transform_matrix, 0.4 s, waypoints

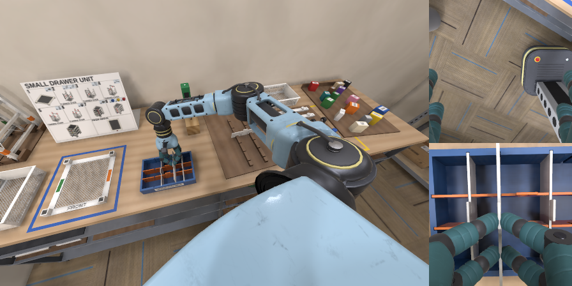R 470 -124 855, -26 15 -95, 49 87 0, 0, tips 19 -7 130, 19 6 130, -19 6 130, -19 -7 131. L 378 427 1142, 0 0 -100, 0 -100 0, 112, tips 19 66 131, 19 -66 131, -19 -66 131, -19 66 131. Base. Head -41 53. Camera 109 -48 1401, 45 -40 -80, -66 -75 0
right matrix: -0.833 0.490 -0.257 0.470 0.467 0.872 0.148 -0.124 0.297 0.003 -0.955 0.855; gripper: 0.000; thumb: 0.019 -0.007 0.130; index: 0.019 0.006 0.130; middle: -0.019 0.006 0.130; ring: -0.019 -0.007 0.131
left matrix: 1.000 -0.001 -0.002 0.378 -0.001 -1.000 -0.002 0.427 -0.002 0.002 -1.000 1.142; gripper: 0.112; thumb: 0.019 0.066 0.131; index: 0.019 -0.066 0.131; middle: -0.019 -0.066 0.131; ring: -0.019 0.066 0.131
base: 0.000 0.000 0.000
head: -0.724 0.921

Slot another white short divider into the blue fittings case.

right matrix: -0.834 0.490 -0.252 0.468 0.469 0.872 0.142 -0.123 0.289 0.000 -0.957 0.844; thumb: 0.018 0.008 0.122; index: 0.019 -0.019 0.115; middle: -0.019 -0.017 0.116; ring: -0.019 0.019 0.114
left matrix: 1.000 -0.001 -0.001 0.378 -0.001 -1.000 -0.001 0.427 -0.001 0.001 -1.000 1.142
head: -0.721 0.920
